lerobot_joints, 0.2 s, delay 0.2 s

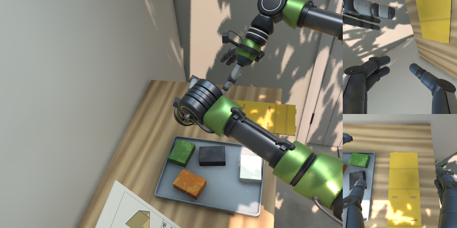R joints -12 28 70 48 -87 55, 695 16 191, 49 30 -82, 58 -81 5, 126, tips 0 -75 146, 12 74 147, -12 74 147. L joints 4 13 88 12 -64 -71, 707 150 215, 66 -67 -35, 17 59 -79, 36, tips 0 27 146, 12 -26 147, -12 -26 147. Torso joints 796. Base. Camera 219 551 774, 59 -38 -71, -67 -73 -16
{"right_j1.pos": -11.5, "right_j2.pos": 28.3, "right_j3.pos": 70.2, "right_j4.pos": 47.6, "right_j5.pos": -87.1, "right_j6.pos": 54.6, "right_grip.pos": 100, "right_thumb_x.pos": 0.0, "right_thumb_y.pos": -74.9, "right_thumb_z.pos": 145.6, "right_index_x.pos": 11.5, "right_index_y.pos": 73.7, "right_index_z.pos": 146.7, "right_middle_x.pos": -11.5, "right_middle_y.pos": 73.7, "right_middle_z.pos": 146.7, "left_j1.pos": 4.4, "left_j2.pos": 13.3, "left_j3.pos": 87.9, "left_j4.pos": 11.6, "left_j5.pos": -64.0, "left_j6.pos": -71.0, "left_grip.pos": 29, "left_thumb_x.pos": 0.0, "left_thumb_y.pos": 26.9, "left_thumb_z.pos": 145.6, "left_index_x.pos": 11.5, "left_index_y.pos": -26.2, "left_index_z.pos": 146.7, "left_middle_x.pos": -11.5, "left_middle_y.pos": -26.2, "left_middle_z.pos": 146.7, "t1.pos": 795.8, "forward.pos": 0.0, "left.pos": 0.0, "turn_left.pos": 0.0}

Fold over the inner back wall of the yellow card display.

{"right_j1.pos": -11.5, "right_j2.pos": 28.2, "right_j3.pos": 69.0, "right_j4.pos": 47.7, "right_j5.pos": -86.2, "right_j6.pos": 53.5, "right_grip.pos": 100, "right_thumb_x.pos": 0.0, "right_thumb_y.pos": -74.8, "right_thumb_z.pos": 145.6, "right_index_x.pos": 11.5, "right_index_y.pos": 73.6, "right_index_z.pos": 146.8, "right_middle_x.pos": -11.5, "right_middle_y.pos": 73.6, "right_middle_z.pos": 146.8, "left_j1.pos": 4.4, "left_j2.pos": 13.2, "left_j3.pos": 86.7, "left_j4.pos": 11.7, "left_j5.pos": -62.7, "left_j6.pos": -71.3, "left_grip.pos": 28, "left_thumb_x.pos": 0.0, "left_thumb_y.pos": 26.7, "left_thumb_z.pos": 145.2, "left_index_x.pos": 11.5, "left_index_y.pos": -26.2, "left_index_z.pos": 146.2, "left_middle_x.pos": -11.5, "left_middle_y.pos": -26.2, "left_middle_z.pos": 146.2, "t1.pos": 757.0, "forward.pos": 0.0, "left.pos": -0.3, "turn_left.pos": 0.0}
